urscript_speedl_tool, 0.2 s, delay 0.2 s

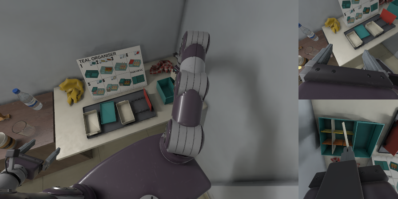R 197 756 620, 0 100 1, -81 1 -58, 2. L -433 616 136, 4 63 78, 93 27 -26, 94. Base. Head -30 59. Camera 920, 0 86 51, 100 0 0

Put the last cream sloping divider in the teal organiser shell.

speedl(in_tool([0.003, -0.044, 0.011, 0.01, -0.03, 0.41]), a=5) # right
rq_move(255) # right
speedl(in_tool([0.000, 0.000, 0.000, 0.00, 0.00, 0.00]), a=5) # left
rq_move(0) # left
set_base([0.000, 0.000, 0.00])
set_head([0.00, 0.00])
